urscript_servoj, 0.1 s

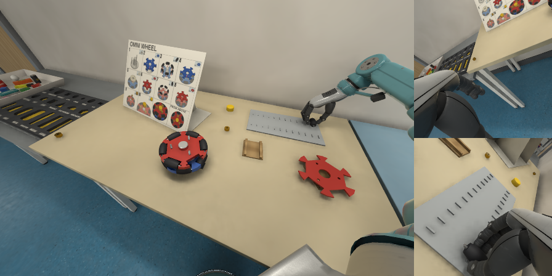R joints 101 79 -82 49 115 -87 -79, 464 -628 26, -9 -11 -99, 65 74 -14, 21, tips 15 28 125, 24 64 126, 7 63 126. L joints -5 65 79 131 99 -112 13, 313 440 173, 0 0 -100, -99 17 0, 96, tips 15 13 123, 24 -101 126, 6 -106 125. Torso joints 177. Base. Head -23 44. Camera 202 -31 382, 66 -27 -70, -38 -92 0
servoj([1.7642, 1.3711, -1.4360, 0.8518, 2.0035, -1.5149, -1.3771]) # right
rq_move(200) # right
set_thumb([0.015, 0.028, 0.125]) # right
set_index([0.024, 0.064, 0.126]) # right
set_middle([0.007, 0.063, 0.126]) # right
servoj([-0.0910, 1.1414, 1.3818, 2.2917, 1.7302, -1.9559, 0.2299]) # left
rq_move(0) # left
set_thumb([0.015, 0.013, 0.123]) # left
set_index([0.024, -0.101, 0.126]) # left
set_middle([0.006, -0.106, 0.125]) # left
set_torso([0.177])
set_base([0.000, 0.000, 0.0000])
set_head([-0.3935, 0.7733])

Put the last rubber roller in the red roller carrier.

servoj([1.7613, 1.3711, -1.4364, 0.8515, 2.0054, -1.5127, -1.3787]) # right
rq_move(241) # right
set_thumb([0.015, 0.032, 0.124]) # right
set_index([0.023, 0.063, 0.125]) # right
set_middle([0.006, 0.062, 0.125]) # right
set_index([0.024, -0.106, 0.124]) # left
set_head([-0.3907, 0.7734])
